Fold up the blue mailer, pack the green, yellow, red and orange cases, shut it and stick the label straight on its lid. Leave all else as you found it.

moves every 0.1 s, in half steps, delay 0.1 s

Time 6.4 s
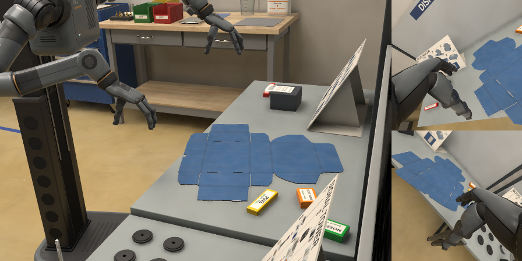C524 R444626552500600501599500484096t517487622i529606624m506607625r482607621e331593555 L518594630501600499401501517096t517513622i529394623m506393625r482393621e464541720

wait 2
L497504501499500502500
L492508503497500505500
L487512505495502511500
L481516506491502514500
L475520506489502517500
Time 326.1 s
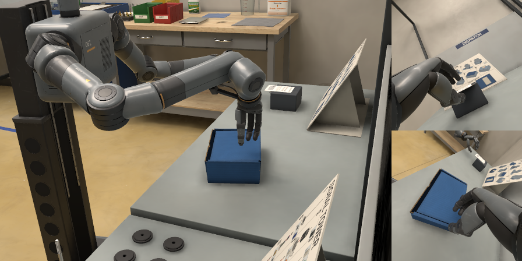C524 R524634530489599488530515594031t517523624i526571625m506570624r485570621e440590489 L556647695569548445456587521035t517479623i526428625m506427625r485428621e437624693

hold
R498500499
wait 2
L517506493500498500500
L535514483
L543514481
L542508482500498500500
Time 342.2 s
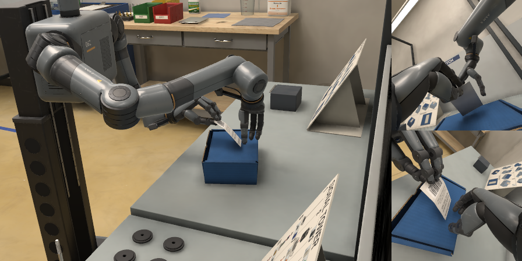C524 R527640543489599488529515595033t517523624i526570625m506574626r485570621e445593496 L506628557583539461456590496000t517465623i524450624m506452625r487452621e425642661

R481502451 L528512498
R484508468 L523514498t501494499i500504499
R491508482 L516514499t500493498m500503499
R495504493 L509512500
Li500504498
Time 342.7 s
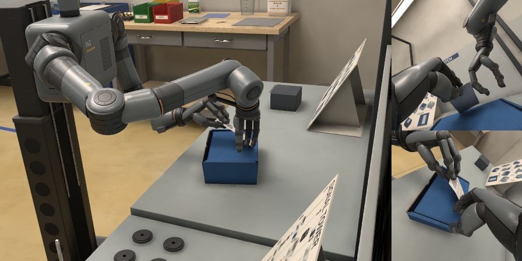C524 R523640531489599488529515595031t517523624i526570625m506571625r485570621e439593490 L512631556583539461456590496000t517465623i524451624m506452625r487452621e429642659

R500500500 Lt501493498
hold
hold
L497500501506502501500
L496498500516506499500
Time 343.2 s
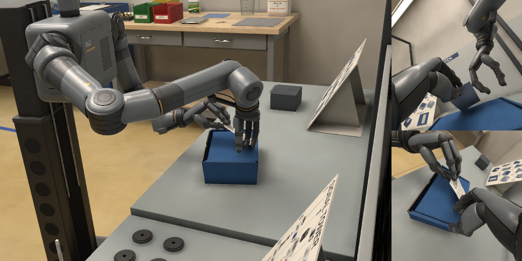C524 R522640531489599488529515595031t517523624i526570625m506571625r485570621e438593489 L513632556583539461456590496000t517465623i524451624m506452625r487452621e429642659

L496502500520506496500
L494508499514504498500
L491518500510502503500
L484526501505502507500
R499502506 L480532504502500510500
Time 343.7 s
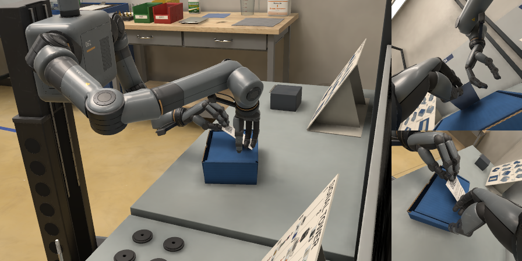C524 R523640531489599488529515595031t517523624i526570625m506571625r485570621e438593489 L511634556582544463457590510000t517465623i524451624m506452625r487452621e430641662

R498506513 L480536504502500514500
R499508520 L486536502501500516500
R503508526 L492532503502500514500
R504506520 L496524500501500512500
Re504494500
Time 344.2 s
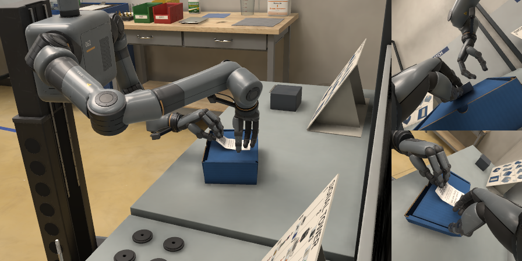C524 R523642534489599488529515595031t517523624i526570625m506571625r485570621e439594491 L507643557576554464446583512000t517465623i524451624m506452625r487452621e426641663

R499500502
Lm500504497r500501499
hold
R499502515 L499500502
R500506538
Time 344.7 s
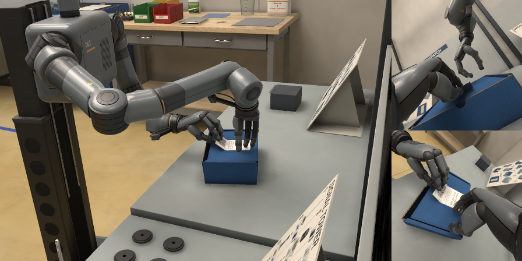C524 R523642536489599488529515595031t517523624i526570625m506571625r485570621e440593491 L507645557575556464444582512000t517465623i524451624m506452625r487452621e426642663

R498510555
R495512560
R495514551
R497518534
R499520520
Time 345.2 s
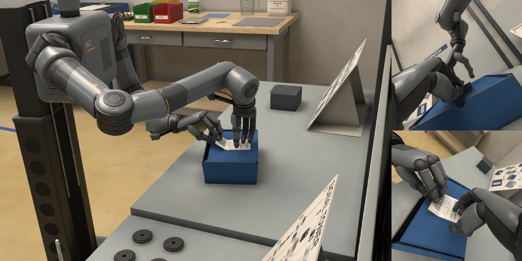C524 R522645549489599488529515595031t517523624i526570625m506571625r485570621e443597495 L506645557575556464444582512000t517465623i524451624m506452624r487452620e426642663

R501518507
R499516502
R499516497
hold
hold
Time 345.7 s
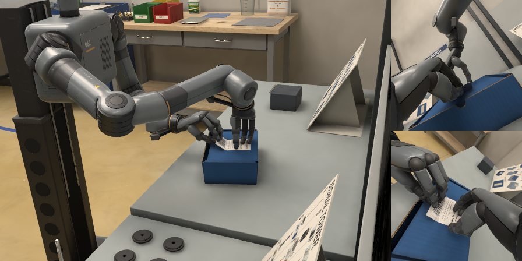C524 R522648551490599488529514595029t517523624i526570624m506568624r485570621e443598496 L506645557575556464444582512000t518465623i524451624m506452624r487452620e426642663

Rm500504502r500501500
Li500503499r500499500
Rm500505502
Rm500506502r500501500
Lt500493498m500504498
R500516496m500507503r500501500 Lt500497499i500502500m500502499
R499518497 Lt500501500i500499500m500499500
Ri500502501 L502498501r500499500
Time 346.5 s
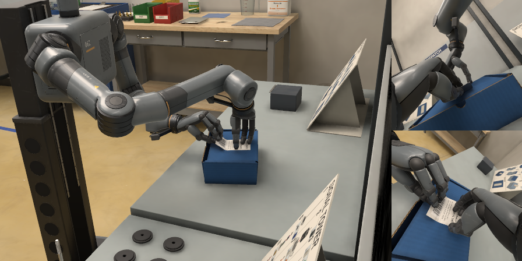C524 R522648551490599489529514595029t517523624i526570624m506568623r485571621e443598496 L506645557575556464444582512000t517465623i524451624m506452625r487451620e426642663

Rm500508503 L502494501t500502500i500498500m500498500r500498500
Rm500509503 L502492501t500502500i500497500m500497500r500497500
L500490500t500503500i500496500m500496500r500496500
Rm500510504 L498492499t500508500i501486501m500487500r499486501
Ri500503501r500499500 L496494500t499509499m500487500
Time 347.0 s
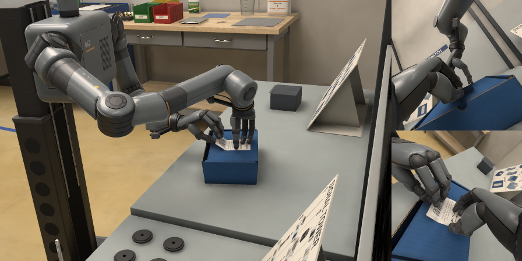C524 R522648551490599489529514595029t517523624i526569625m506568624r485571621e442598496 L507644557575556464444582512007t518471624i524447624m506448624r487447620e426642663

Rm500511504 L491496500t499507499
R500520496 L487496500t499504499r500496500
Rm500511503 L486496502m500498500
Ri500503500m500511503 Lt500500499
R498520495 Lt500499499
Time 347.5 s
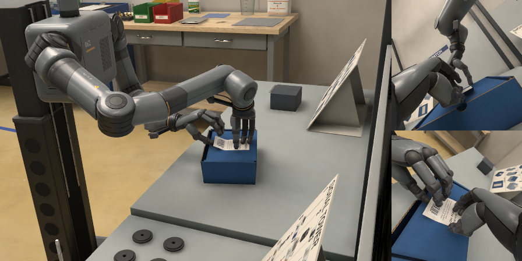C524 R522648552490599489529513595030t517523624i526570625m506570624r485570621e443598496 L505643557575556464444582511028t516480623i525436625m506435624r486435621e425642664

Lt500496500
Lt500495501
Lt500494501
Lt500495500
L505502498
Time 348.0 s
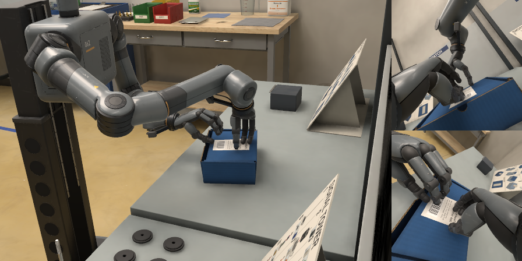C524 R522648551491599489529514595031t517523624i526571625m506571624r485570621e442598496 L504643557575556464444582511022t517474624i525436625m506435624r486435621e425642664

Rm500509504
L505502498t500499500
hold
Ri500501500
R497520496 L502498505t500504500i500496499m500497500r500496500
R494518499 L496488527t500509500i501490499m500491500r499491500
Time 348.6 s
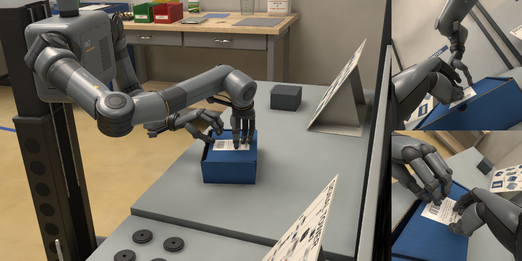C524 R522648551491599489529513595031t517523624i526571625m506570624r485570621e442598496 L505643557575556464444582511020t517471623i525436625m506435624r486435621e425642664

R491518500497502505500 L494480553i501491500
R491516500i500499500 L507484572
L522490578
R494516499 L538498569
L546506551
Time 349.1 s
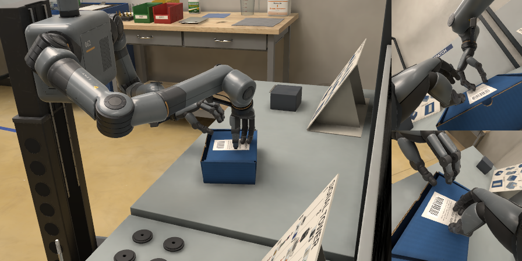C524 R522647552491599488530514594031t517523624i526571625m506571624r485570621e442598496 L506639572575556464444582512037t517480623i526426625m506426624r485426621e423638677

Rm500510504 L542516527
L531522509
Rm500510504 L517520502
L505516498
L501510498
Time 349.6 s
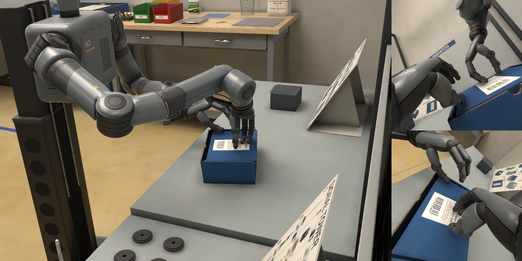C524 R522647552490599488530514594031t517523624i526570625m506571625r485570621e442598496 L515643579575556464444582512038t517480623i526426625m506426624r485426621e426635682

hold
hold
R496516498
R505514489 L502506501t500502501
R514514480 L502510501
R509514473m500508503 L503510499t500503501
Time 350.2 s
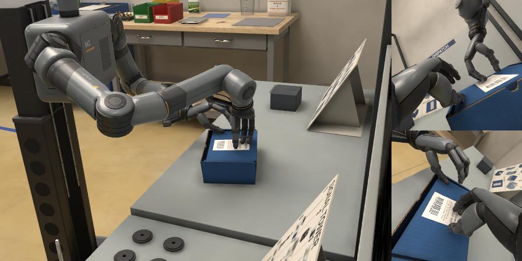C524 R522647551490599488530514594032t517523624i526570625m506572625r485570621e442598496 L514644579575556464444582511036t517478623i526426625m506426624r485426621e426635681

R497514470m500506503 Lt500505500
R477516478m500503502 Lt499507500
R459520489m500498501 Lt499508500
R444520497m500496500 Lt499508501
R440518500m500496500 L504506497t499509501
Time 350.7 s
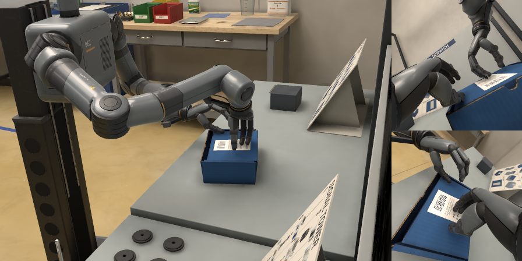C524 R519647548491599489530513595034t517523624i526570625m506577627r485570621e439598492 L514644579575556464444582511034t517477623i526426625m506426624r485426621e425635682

R445514504m500498500e467502473 L503506499t499510501
R447512508m500499500e469500476
R453512515e478502485 Lt499510501
R466510524m500501500 Lt498510501
R483508536 Lt499511501
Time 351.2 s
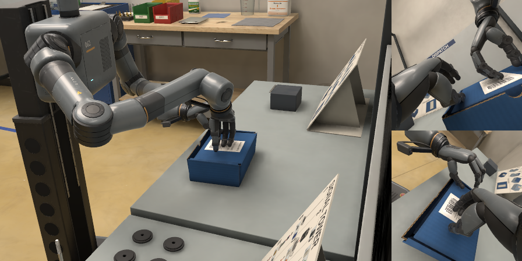C524 R506648550491599488531514594030t517523624i526570625m506569625r485570621e430599485 L514644579574556464444582512036t517478623i526426625m506426624r485426621e425635682

R497508543
R512506539m500507501 Lt501512501
R528506520i500503501m500507502
R541506507m500508502 Lt500512501
R553506497i500503501 Lt500513501
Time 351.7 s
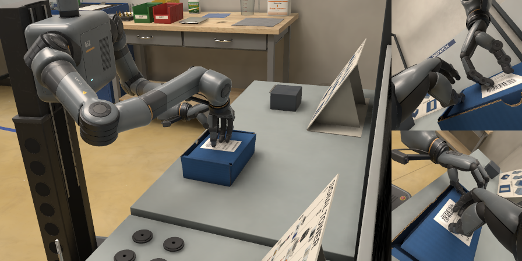C524 R506648558489599488530515594028t517523624i526569624m506567624r485570621e434600489 L514644579575556464444582511036t517479623i526426625m506426624r485426621e426635682

R557508492i500501500m500507502r500501500
R557510488m500506502
R555510487 Lt500514501
R551510482 Lt500514501
R535510477m500506503
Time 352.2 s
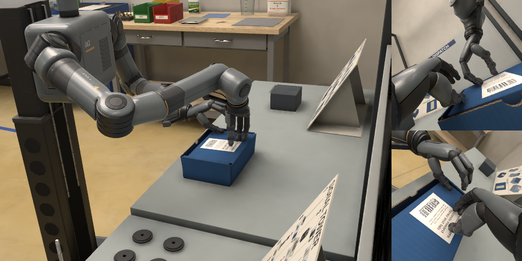C524 R520648557489599488529515594031t517523624i526571625m506570624r485570621e443598497 L514644579575556464444582511036t517479623i526426625m506426624r485426621e425635682

R518510473i500499500
R509512478 Lt500514501
Lt500515501
Rm500502502
R503514490
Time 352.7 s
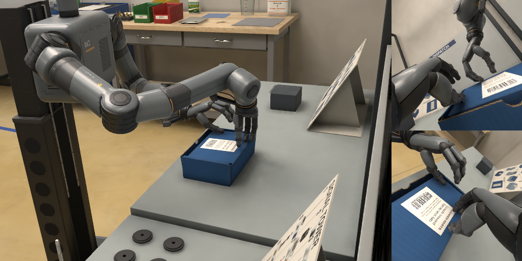C524 R525647554490599489529514595032t517523624i526570625m506573625r485571621e445597499 L514643579575555464444582511037t517479624i526426625m506426624r485426621e425635682

Rm500501502 Lt500516500
R503512490 L504510497
R503504490m500500502 L503494499
R499494493m500499501 L504474506
R471490504m500498500 L505454522
R438488517m500497499 L503442544t499500500
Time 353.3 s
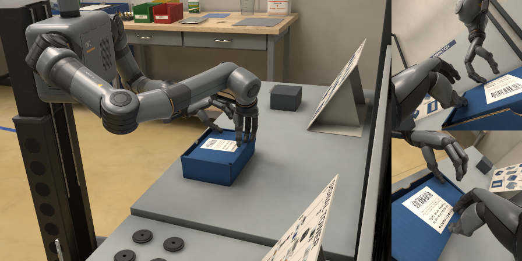C524 R524646553489599488530515594032t517523624i526570625m506573627r485571621e445597498 L515640580574556464444582512050t517492624i526426625m506426624r485426621e426635683

R418492514m500498499 L501448563t500490500
R412498506m500498499 L502460574t500488500
R418504505m500499499e448500457 L506468579t500490499
R428508507e456500467 L508474580
R454512507 L506474579
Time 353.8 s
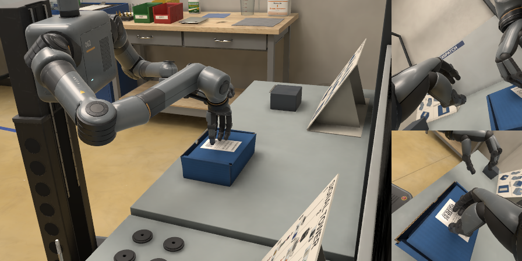C524 R502645556489599488530515594030t517523624i526570625m506570625r485571621e432599487 L516628599574556464444582512039t517482624i526426625m506426624r485426621e426623699

R479516506 L507472577
R492518503 L506474570e472442544
R499518502 L505480563e468452533
R500512500 L503484548e466470519
Ri500501500 L504488533e468492507
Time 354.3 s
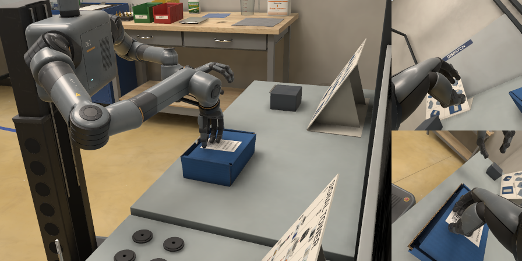C524 R498648557489599488530515594029t517523624i526569625m506568624r485571621e428600485 L517621618574556464444582512038t517480623i526426625m506426624r485426621e419606713

Rm500503501 L505494518e479502501
R500510496i500502500
Rm500504502
Rm500505502
Ri500502501
hold
Rm500505503 L501500498
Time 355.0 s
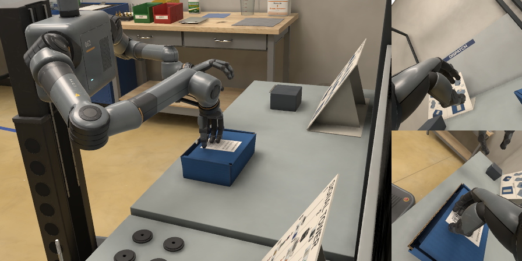C524 R498648557489599488530514594030t517523624i526570625m506569624r485571621e428601485 L518620622575556464444582511038t517480623i526426625m506426624r485426621e415605714

Rm500506503 Le493508497
L500500500
Ri500502500
Rm500507503
Ri500502500
R499506497i500502500
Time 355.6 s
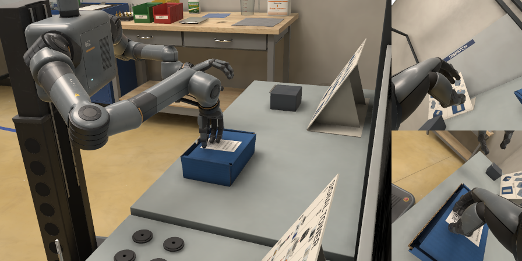C524 R498648557489599488530514594030t517523624i526570625m506569624r485571621e428600485 L517620622575556464444582512038t517480623i526426625m506426624r485426621e414606713

R498498499
R506492496i500499500m500507503
R520488490m500506502
R531492486m500503500
R531502486m500497498
